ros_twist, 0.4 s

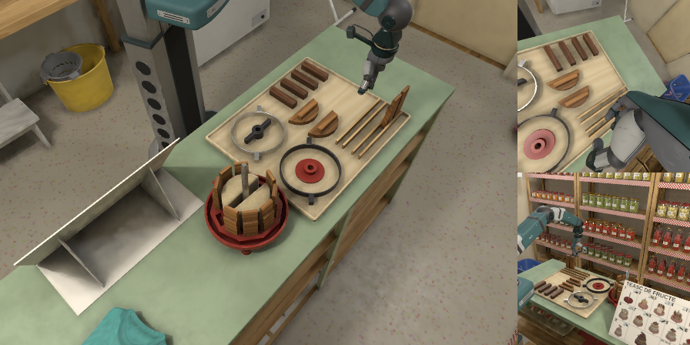R 668 -161 209, -4 -60 -80, 4 80 -60, 25, tips 17 20 107, 17 74 108, 7 44 74. Base. Camera 720 -993 992, -22 52 -83, 92 39 0

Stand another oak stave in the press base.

twist: {linear: {x: 0.093, y: 0.099, z: -0.003}, angular: {x: 0.01, y: 0.01, z: 1.29}}
gripper: {position: 0.024}
thumb: {thumb_x: 0.000, thumb_y: 0.000, thumb_z: 0.000}
index: {index_x: 0.000, index_y: 0.000, index_z: 0.000}
middle: {middle_x: 0.000, middle_y: 0.000, middle_z: 0.000}
cmd_vel: {linear: {x: 0.000, y: 0.000}, angular: {z: 0.000}}
